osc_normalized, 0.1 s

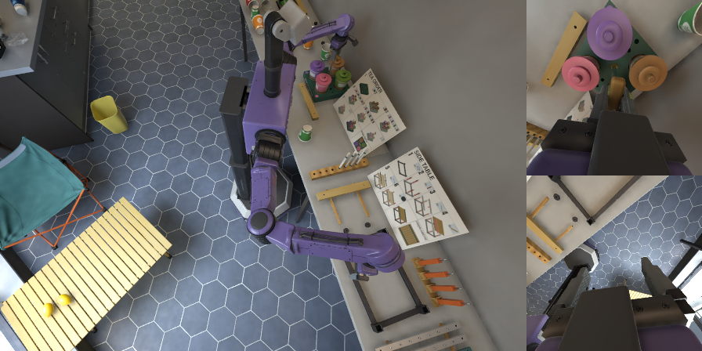R 411 -572 432, 0 0 -100, 0 -100 0, 94. L 345 602 231, 0 0 -100, 58 81 0, 24. Base. Camera 131 -691 1264, -7 40 -91, 99 17 0

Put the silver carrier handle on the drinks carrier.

[0.000, 0.000, 0.000, 0.000, 0.000, 0.000, -1.00, 0.000, 0.000, 0.000, 0.000, 0.000, 0.000, 0.74, 0.000, 0.000, 0.000]
